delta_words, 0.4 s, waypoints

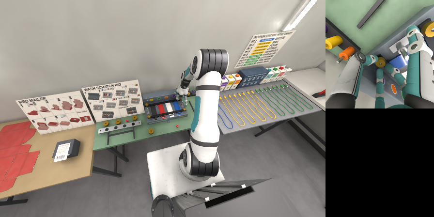R 160 750 659, -6 99 9, -99 -5 -16, 27, tips 0 -21 146, 93 -30 143, 14 18 146, -12 18 146, -99 -32 141. Base. Head -14 54. Camera 837, 0 81 58, 100 0 0

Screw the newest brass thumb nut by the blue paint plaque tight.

R up 42 near 18 open 1t500499500i514496491m499500501r500499500l491497493 B500500500
